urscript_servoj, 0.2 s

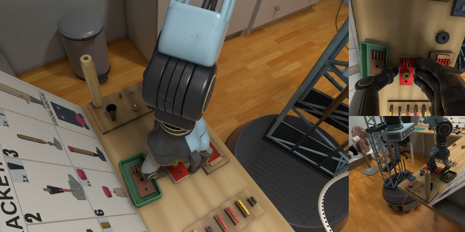R joints 72 51 49 117 -59 44 -145, 524 -320 26, -5 2 -100, -93 36 5, 40, tips 0 -33 176, 30 31 178, 0 31 178, -30 31 178. Torso joints 480. Camera 744 -207 578, -49 -28 -83, -58 81 7
servoj([1.2624, 0.8935, 0.8496, 2.0383, -1.0215, 0.7750, -2.5250])
rq_move(187)
set_thumb([0.000, -0.033, 0.176])
set_index([0.030, 0.031, 0.178])
set_middle([0.000, 0.031, 0.178])
set_ring([-0.030, 0.031, 0.178])
set_torso([0.480])

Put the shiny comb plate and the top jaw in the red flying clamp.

servoj([1.2605, 0.8943, 0.8475, 2.0384, -1.0240, 0.7731, -2.5225])
set_middle([0.000, 0.031, 0.177])
